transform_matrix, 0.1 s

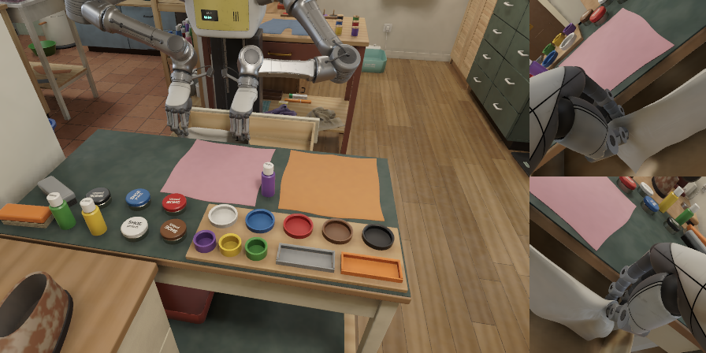R 594 -23 796, 3 -4 -100, 100 1 3, 0, tips 18 49 132, 27 62 135, 6 59 134, -11 56 132. L 598 166 795, 4 4 -100, -100 6 -3, 0, tips 19 -50 130, 24 -63 134, 6 -61 133, -11 -60 131. Base. Camera 1505 383 1376, -77 -12 -63, -15 99 0
right matrix: -0.010 0.999 0.032 0.594 0.999 0.011 -0.038 -0.023 -0.038 0.032 -0.999 0.796; gripper: 0.000; thumb: 0.018 0.049 0.132; index: 0.027 0.062 0.135; middle: 0.006 0.059 0.134; ring: -0.011 0.056 0.132
left matrix: -0.055 -0.998 0.037 0.598 -0.998 0.056 0.036 0.166 -0.038 -0.034 -0.999 0.795; gripper: 0.000; thumb: 0.019 -0.050 0.130; index: 0.024 -0.063 0.134; middle: 0.006 -0.061 0.133; ring: -0.011 -0.060 0.131
base: 0.000 0.000 0.000

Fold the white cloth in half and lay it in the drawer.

right matrix: -0.010 0.999 0.032 0.584 0.999 0.011 -0.036 -0.023 -0.036 0.032 -0.999 0.782; thumb: 0.020 0.072 0.120; index: 0.023 0.045 0.128; middle: 0.006 0.053 0.131
left matrix: -0.055 -0.998 0.036 0.588 -0.998 0.056 0.037 0.166 -0.039 -0.034 -0.999 0.782; thumb: 0.020 -0.068 0.121; index: 0.022 -0.048 0.128; middle: 0.006 -0.056 0.131
